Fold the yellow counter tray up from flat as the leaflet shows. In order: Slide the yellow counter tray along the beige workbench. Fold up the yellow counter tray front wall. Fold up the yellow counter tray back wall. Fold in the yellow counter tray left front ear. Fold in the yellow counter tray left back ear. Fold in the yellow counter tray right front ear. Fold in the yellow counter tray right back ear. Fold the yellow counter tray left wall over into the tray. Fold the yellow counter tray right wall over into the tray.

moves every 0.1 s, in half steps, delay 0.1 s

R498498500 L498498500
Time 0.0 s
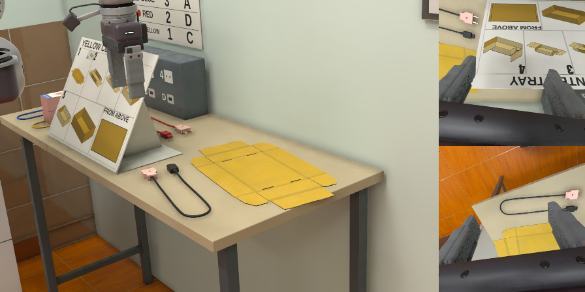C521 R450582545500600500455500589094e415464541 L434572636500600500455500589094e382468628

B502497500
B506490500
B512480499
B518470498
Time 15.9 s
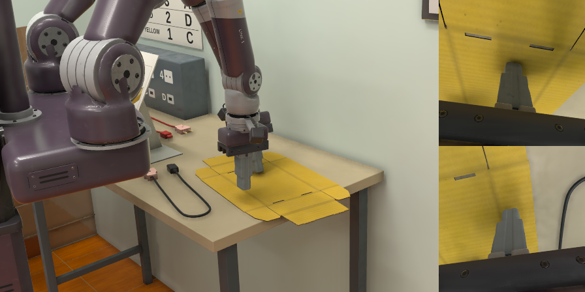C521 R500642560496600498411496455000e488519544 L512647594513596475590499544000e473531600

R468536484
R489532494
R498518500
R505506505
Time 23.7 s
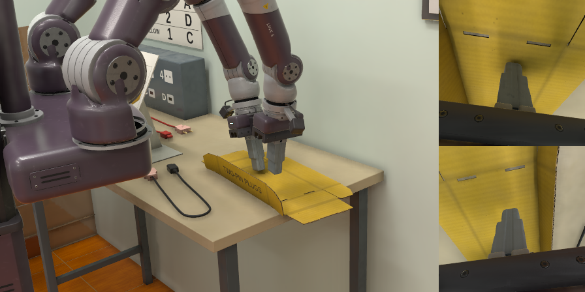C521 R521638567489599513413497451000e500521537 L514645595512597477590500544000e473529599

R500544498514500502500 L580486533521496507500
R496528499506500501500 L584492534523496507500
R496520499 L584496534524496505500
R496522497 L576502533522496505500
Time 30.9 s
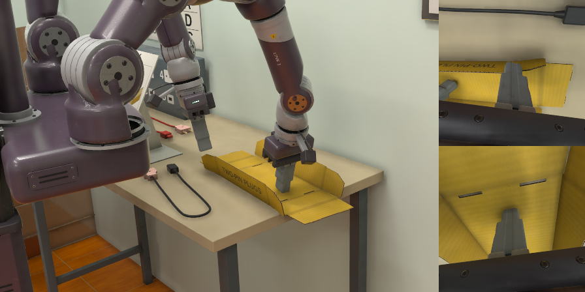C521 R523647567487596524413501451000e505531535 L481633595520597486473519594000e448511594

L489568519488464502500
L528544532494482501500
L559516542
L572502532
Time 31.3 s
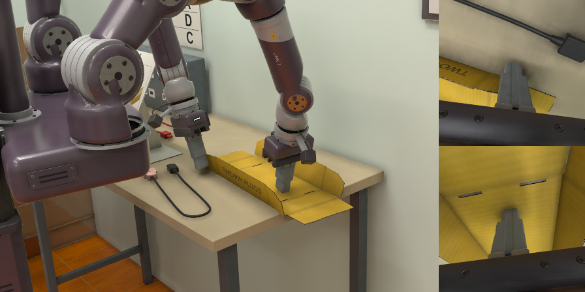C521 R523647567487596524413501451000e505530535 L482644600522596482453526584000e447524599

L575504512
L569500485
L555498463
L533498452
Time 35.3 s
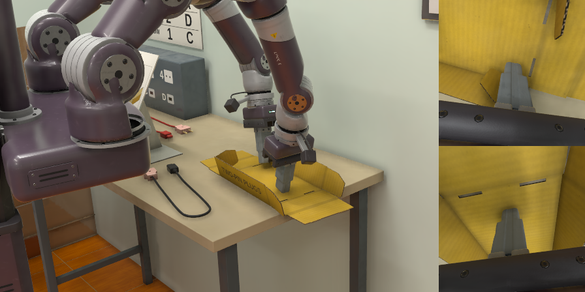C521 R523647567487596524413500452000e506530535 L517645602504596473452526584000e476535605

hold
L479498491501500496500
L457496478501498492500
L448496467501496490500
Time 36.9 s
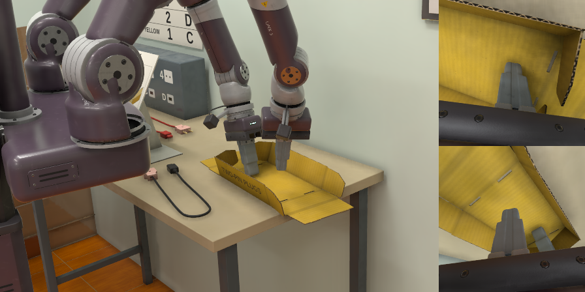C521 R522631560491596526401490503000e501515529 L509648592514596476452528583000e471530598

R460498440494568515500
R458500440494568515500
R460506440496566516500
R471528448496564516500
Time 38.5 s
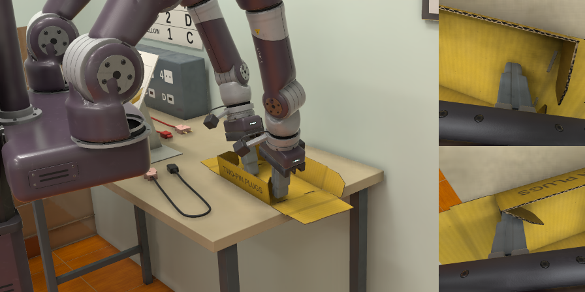C521 R520645558496596527452474584000e505524529 L509648592514596476452528583000e471530598

R487500506
R518500486
R545500468
R564500458490498501500
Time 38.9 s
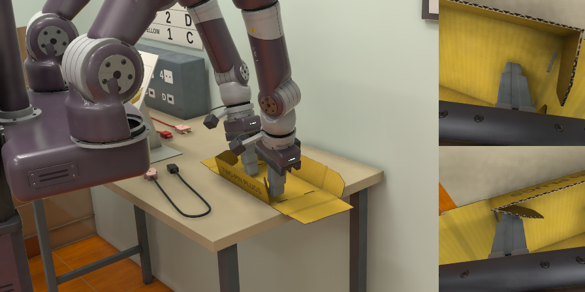C521 R522645556496596527452474584000e506524528 L509648592514596476452528583000e471530598

R577500456477496503500
R589500466475496505500
R598500475477498505500
R602500490479500505500
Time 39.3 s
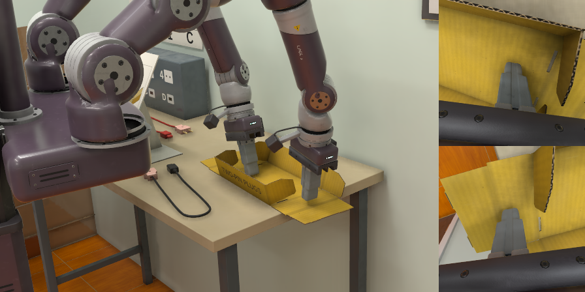C521 R538645549492599514450484585000e514525527 L509648592514596476452528583000e471530598

R602502510483500504500
R592500537491498507500
R573500558497498508500
R523500568507500509500
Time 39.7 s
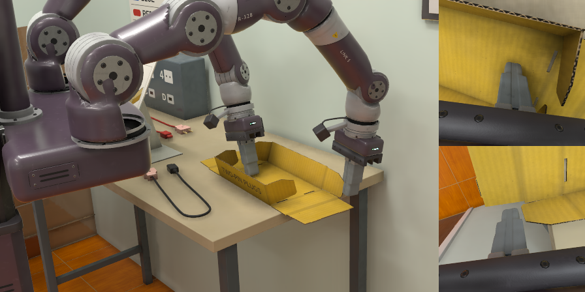C521 R559645553486599505450489586000e520539528 L509648592514596476452528583000e471530598

R469500564517500510500
R442500526519500509500
R434500483515500508500
R431498472511500506500
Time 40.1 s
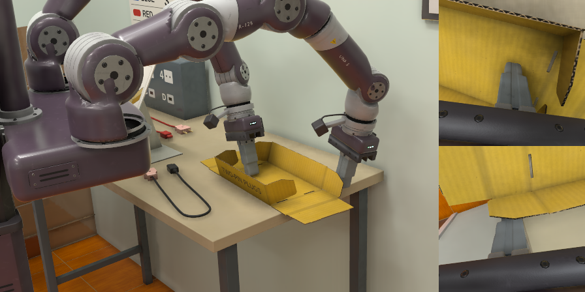C521 R553645561480597514452478585000e520543531 L509648592514596476452528583000e471530598

R431500487
R434500513
R445498537
R465498548
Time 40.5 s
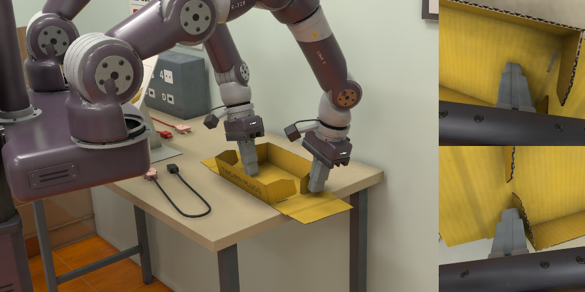C521 R539645561479596518452474584000e517534531 L509648592514596476452528583000e471530598

R484500546
R497500534
R504498519
R501484492
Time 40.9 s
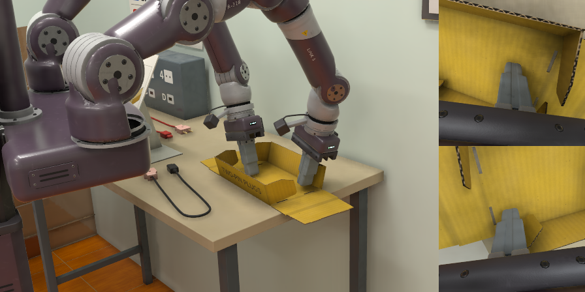C521 R535645569478596517452474584000e513534536 L509648592514596476452528583000e471530598

R500466468500498498500
R495452461499484492500
R491446464498466484500
R488450472497448477500
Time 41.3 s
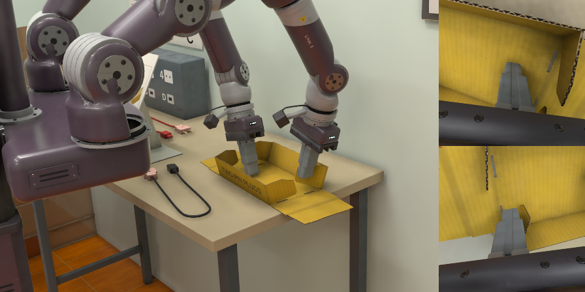C521 R535637563481597515444477579000e512527533 L509648592514596476452528583000e471530598

R487460478495438475500
R492476487496456483500
hold
hold
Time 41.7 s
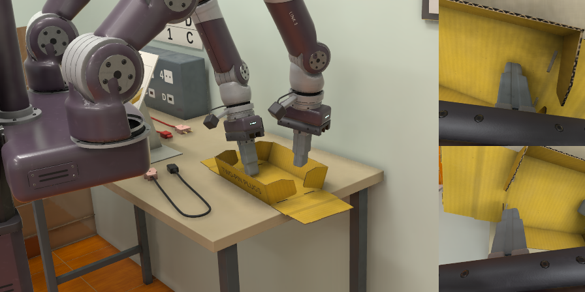C521 R532630559491599509418488556000e505516532 L509648592514596476452528583000e471530598

hold
hold
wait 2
R498500498
hold
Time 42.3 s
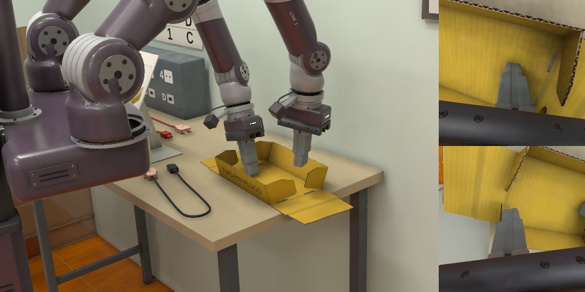C521 R533630559491599509418488556000e505516533 L509648592514596476452528583000e471530598

R500500500
hold
hold
R498500500501470496540
R496500497501442492540
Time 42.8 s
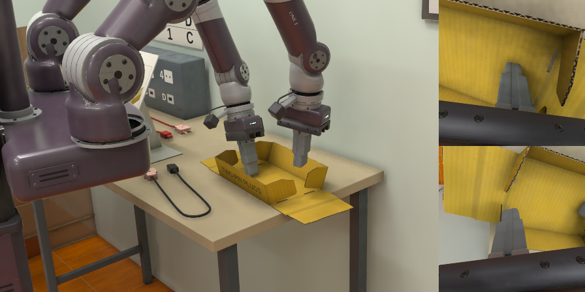C521 R532630559491599508416488554000e505516532 L509648592514596476452528583000e471530598

R496500497499432490540
R496500497497432490540
R496502497497432492540
R496502497497430492518
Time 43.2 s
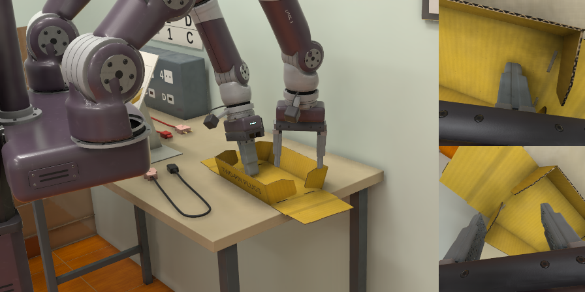C521 R531630558495600504400495505086e503515534 L509648592514596476452528583000e471530598

R496500497497434494500
R496502497497440494500
R498512500497454495500
R500520500498470498500
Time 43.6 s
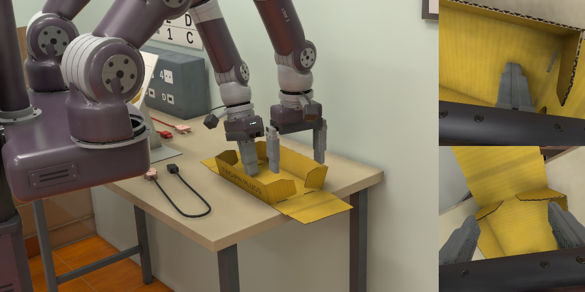C521 R531631558499600501409500458094e502514535 L509648592514596476452528583000e471530598

R500522500498486500500
R498520502
R495518505
R493522507 L500512500
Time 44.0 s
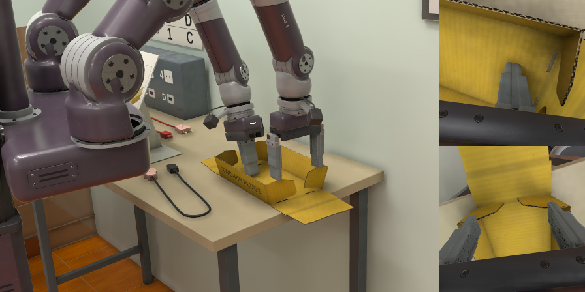C521 R530634558501600500413501450093e503517537 L509648592514596476452528583000e471530598

R495524507 L498488502503500505500
R497526506 L495456507507500507500
L496426516511500506500
R496526499 L491416525513500508500
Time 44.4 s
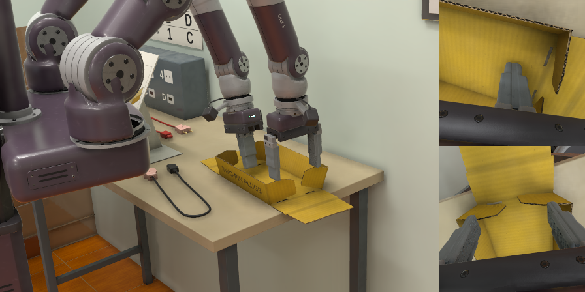C521 R530634559503600501413504450093e501517538 L507639593512598481452522585000e469522596

R496526499497500508500 L479432548515500510500
L468458572516500512500
L462482586516500512500
L460498589516500512500
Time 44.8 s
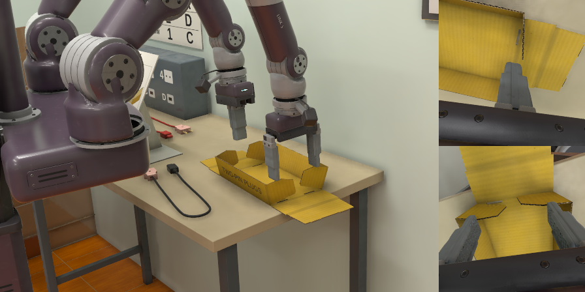C521 R530634560504600501413504450093e501517538 L501628607505600492451509586000e464512600

L457514591517500510500
L458530589515500510500
L461546577511500508500
L469556562509500505500
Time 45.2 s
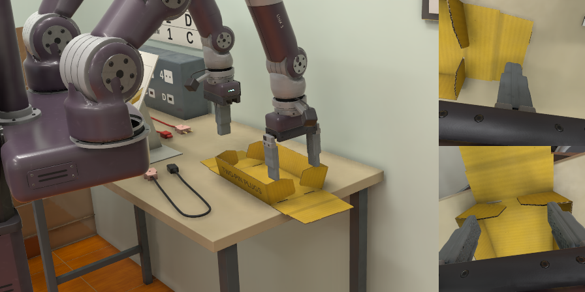C521 R529634560504600501413504450093e501517538 L492634625499600501451499587000e463516609

L480558540
L491550519506500503500
L499530506
hold
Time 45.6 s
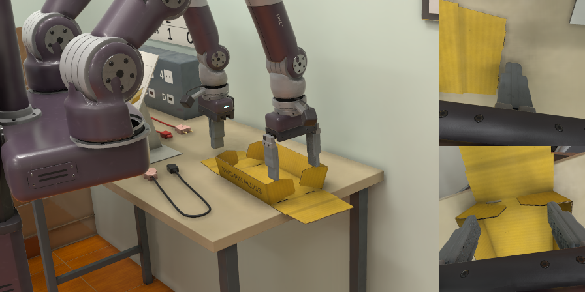C521 R529634560504600501413504450093e501517538 L488644630497600504451495587000e465523613

hold
hold
hold
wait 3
L504500501
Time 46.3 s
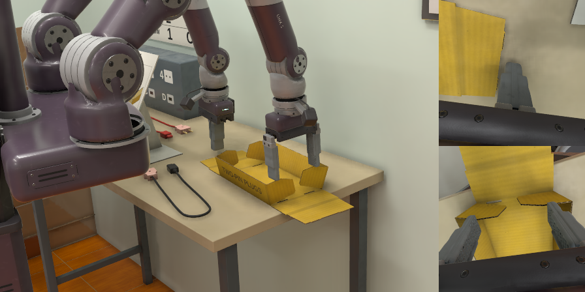C521 R530634560504600501414504450093e501517538 L489644630497600505451494587000e465524613

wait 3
R499524494 L502512498
R497524494 L502522498500498500500
L502520498
L504512499
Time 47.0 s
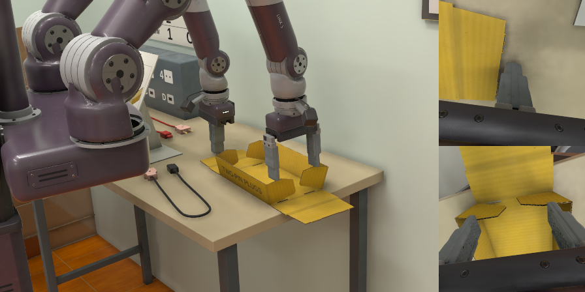C521 R529634560504600501414504450092e501517538 L489647630497600505450495586000e467527614

L505506497
L507504493
L510504487
L510504485
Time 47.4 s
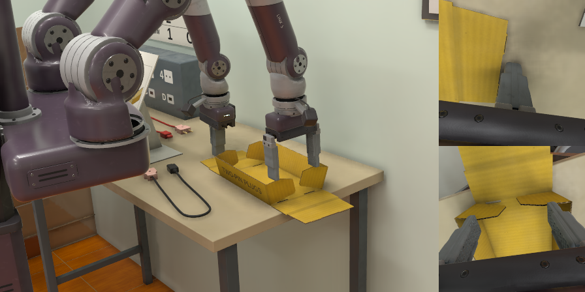C521 R529634560503600501414503450092e501517538 L489648630497600505450494586000e467527613

hold
L505504495
hold
L505504495498500500500
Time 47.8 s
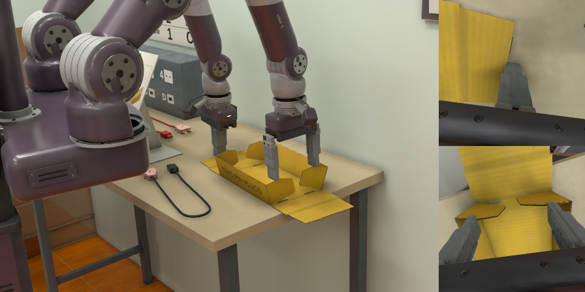C521 R529634560503600501414503450092e501517538 L490648629497600505450494586000e468527612

hold
hold
L505496495
L507486495
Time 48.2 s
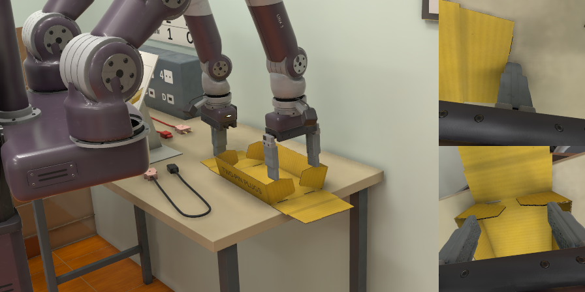C521 R529634560503600501414503450092e501517538 L490648629497600505450494586000e468527612

L509478493
L509474491
L512474487
L512474485
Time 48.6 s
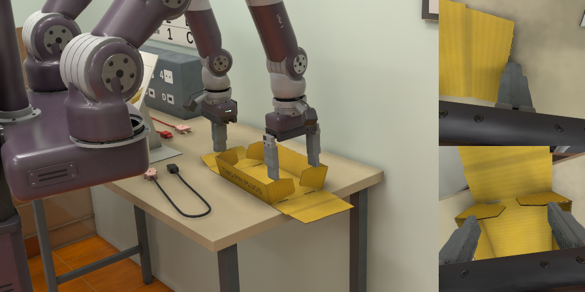C521 R529634560503600501414503450092e501517538 L490644628497600505450494586000e467524611

L514476484
L512482485
L501496504
L491512523
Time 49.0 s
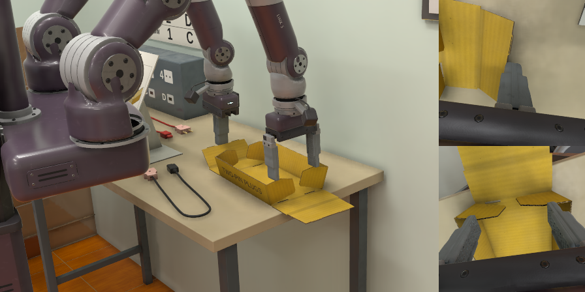C521 R529634560503600501414503450092e501517538 L492639625497600505450494586000e466520609

L489526525
L494536515
L499536506
L502530498
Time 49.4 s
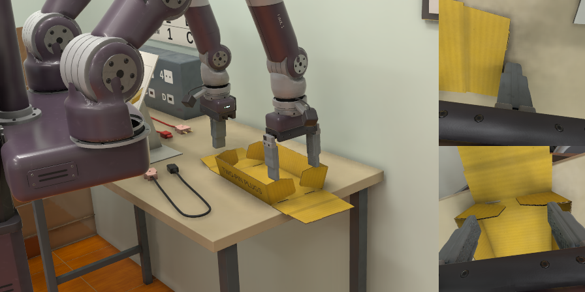C521 R529634560503600501414503450092e501517538 L489645630497600504450495587000e466525613

L505518493
L507506491
L507500493
L507496495
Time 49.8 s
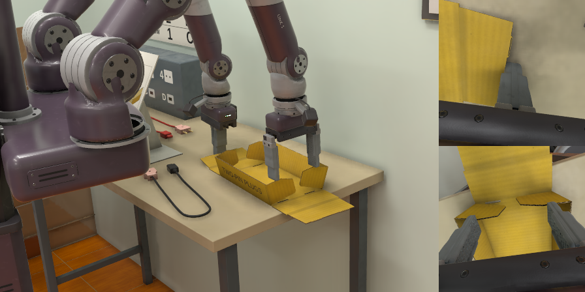C521 R529634560503600501414503450092e501517538 L490648628497600504450495586000e467527613

L507490495496500497500
L507484493493500495500
L508482489483500492500
L510482485476500487500
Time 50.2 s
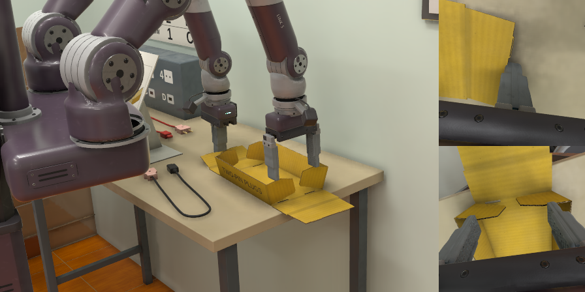C521 R529634560503600501414503450092e501517538 L490646628499600502450498587000e467525613

L515488478474500484500
L520494470476500487500
L523496465481500489500
L523494463487502492500
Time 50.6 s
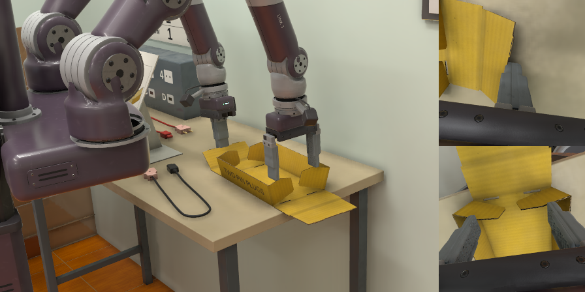C521 R529635560503600500414502450093e502517538 L493643624509598484451518585000e463524616

L518482470
L509472477500500500500
L509472477506498503500
L511470477509500505500
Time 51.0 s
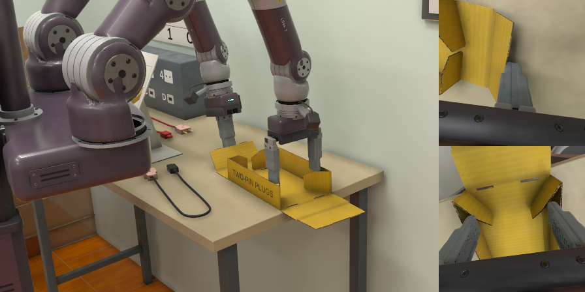C521 R530636559500600499414500450094e502518538 L497640618512597479452524584000e463522614

L508482485
hold
L500498498500500500500
hold
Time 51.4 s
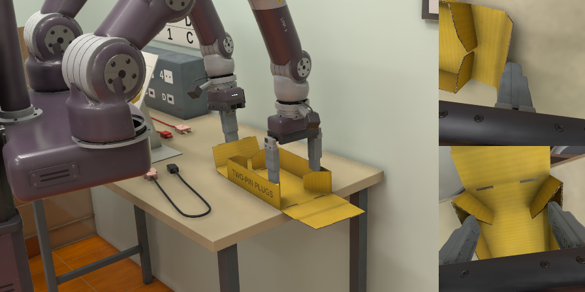C521 R529636559500600499414500450094e502518538 L498636615509598483451519585000e463518609

hold
L500500500
hold
R498502500 L500500502
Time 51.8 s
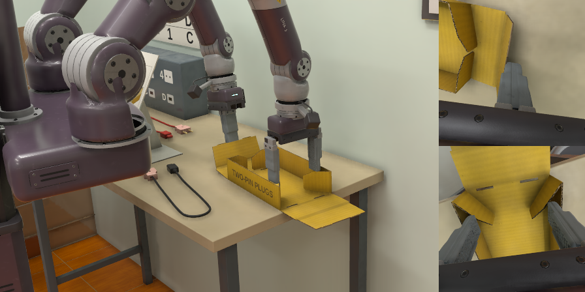C521 R529636559500600499414500450094e502518538 L498636615509598483451519585000e463518609

R500488502 L499502506
R509476491 L499508508
R520472470 L498518502496500497500
R524482459 L499522494493500495500
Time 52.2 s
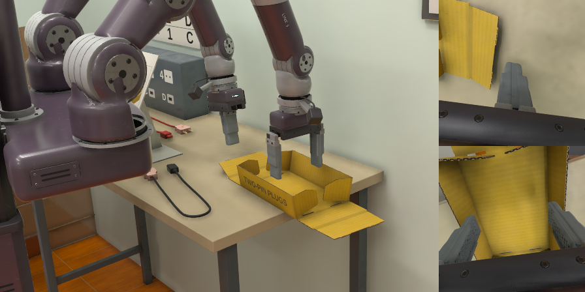C521 R531633558500600499413500450094e502516537 L498637616510598483451520585000e463519610

R521498463 L501524490493500495500
R513512476 L503520492495500495500
R503520490 L503514494
R496520499 L501508496
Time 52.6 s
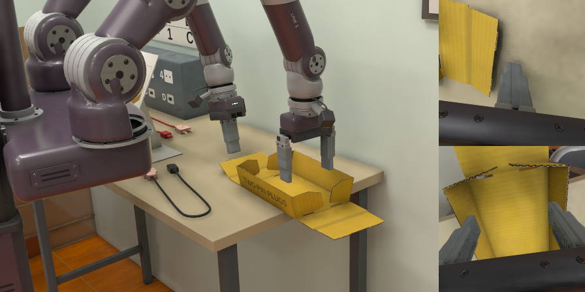C521 R535633551500600500413500450094e505516532 L499642615513597478452525584000e464524612

R493516505 L499502496
R491512505
R494508503
R495506503
